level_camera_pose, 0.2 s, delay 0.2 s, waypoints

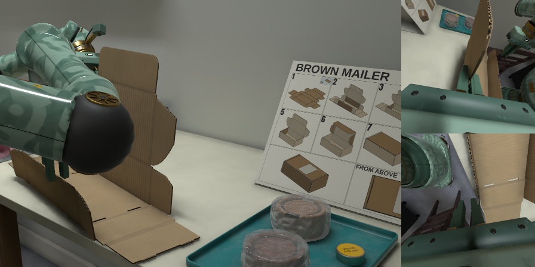R -249 300 779, 0 100 0, 78 0 63, 14. L -224 215 1080, 49 50 -72, -77 -14 -62, 3. Base. Camera 1196, 0 28 96, 100 0 0
R438575445500600500578500563014 L444554520549550428423486438003 B500500500

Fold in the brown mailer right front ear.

R443585435500600500578499563000 L444555520549550428423485438000
